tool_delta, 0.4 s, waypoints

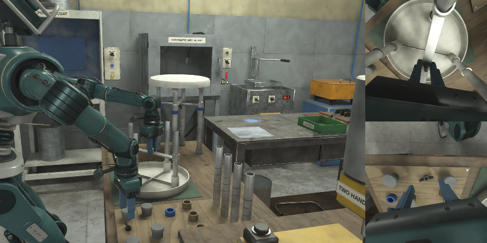R -164 534 936, 0 100 0, -49 0 87, 62. L -119 470 1315, 0 100 0, 50 0 86, 21. Base. Camera 607, 1 25 97, 100 -2 0

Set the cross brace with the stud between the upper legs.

R500500500 L500500497500500500479 B500500500
